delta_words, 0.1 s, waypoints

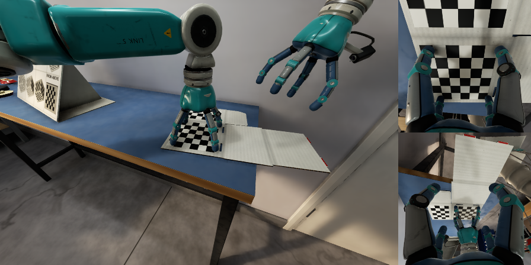R 190 95 292, -35 94 -4, -71 -29 -64, 112, tips 0 -63 124, 63 0 123, 0 63 123, -63 0 123. L -2 206 292, 0 100 0, 84 0 54, 126, tips 0 73 123, 73 0 123, 0 -73 123, -72 0 123. Base. Head 3 36. Camera 1039, 0 58 81, 100 0 0

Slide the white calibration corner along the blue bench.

R right 0 tipaway 0 close 1t500500500i499500501m500499501r501500501 L right 16 down 3 near 17 ccw 5t500500500i497500501m500503501r501500501 B499500500 E503499
